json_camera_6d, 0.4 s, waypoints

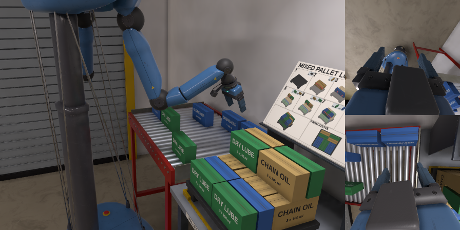R 304 -43 1408, 35 73 58, 53 36 -77, 76. L -634 -209 2108, -1 94 34, 93 -12 36, 94. Base. Camera 687, 1 -94 -34
{"right": {"position": [0.304, -0.043, 1.408], "rotation": [0.772, -0.579, 0.263, 0.529, 0.355, -0.771], "gripper": 0.076}, "left": {"position": [-0.634, -0.209, 2.108], "rotation": [-0.376, -0.320, 0.870, 0.927, -0.120, 0.356], "gripper": 0.094}, "base": [0.000, 0.000, 0.000]}

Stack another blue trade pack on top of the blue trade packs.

{"right": {"position": [0.326, -0.078, 1.513], "rotation": [0.501, -0.678, 0.537, 0.839, 0.229, -0.493], "gripper": 0.076}, "left": {"position": [-0.634, -0.209, 2.108], "rotation": [-0.376, -0.320, 0.870, 0.927, -0.120, 0.356], "gripper": 0.094}, "base": [0.000, 0.000, 0.000]}
